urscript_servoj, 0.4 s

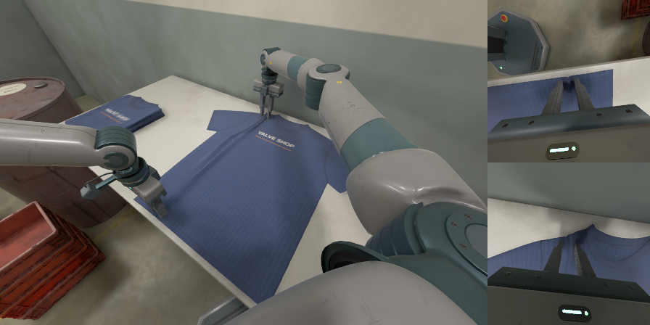R joints 89 34 -98 31 -82 84 -121, 779 -508 835, 0 0 -100, -89 -46 0, 29. L joints 107 21 -117 119 94 -64 31, 488 61 835, 0 0 -100, 89 46 0, 29. Torso joints 620. Base. Head -28 47. Camera 126 -38 1344, 60 -32 -73, -47 -88 0
servoj([1.5542, 0.6006, -1.7190, 0.5417, -1.4387, 1.4746, -2.1109]) # right
rq_move(197) # right
servoj([1.8663, 0.3702, -2.0495, 2.0813, 1.6361, -1.1204, 0.5388]) # left
rq_move(197) # left
set_torso([0.620])
set_base([0.000, 0.000, 0.0000])
set_head([-0.4878, 0.8194])

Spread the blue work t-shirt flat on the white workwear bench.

servoj([1.5565, 0.6280, -1.7247, 0.5966, -1.4460, 1.4718, -2.0836]) # right
rq_move(217) # right
servoj([1.8732, 0.3567, -2.0611, 2.0979, 1.6310, -1.1056, 0.5658]) # left
rq_move(217) # left
